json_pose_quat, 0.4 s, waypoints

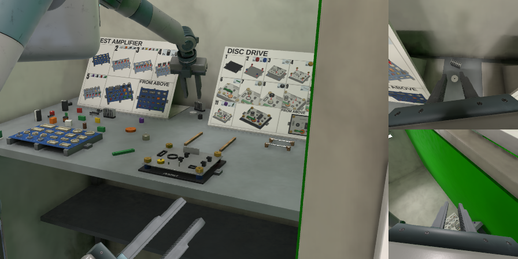R 221 -214 170, 81 36 46, 58 -43 -69, 30. L 595 829 80, 26 42 -87, 85 -53 1, 40. Base. Camera 23 -802 512, 32 89 -31, 94 -33 1
{"right": {"position": [0.221, -0.214, 0.170], "rotation": [0.520, -0.505, 0.120, -0.678], "gripper": 0.030}, "left": {"position": [0.595, 0.829, 0.080], "rotation": [0.122, -0.845, -0.470, -0.224], "gripper": 0.040}, "base": [0.000, 0.000, 0.000]}

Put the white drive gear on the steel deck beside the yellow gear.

{"right": {"position": [0.221, -0.214, 0.169], "rotation": [0.521, -0.505, 0.120, -0.678]}, "left": {"position": [0.598, 0.832, 0.019], "rotation": [0.124, -0.847, -0.464, -0.228]}}
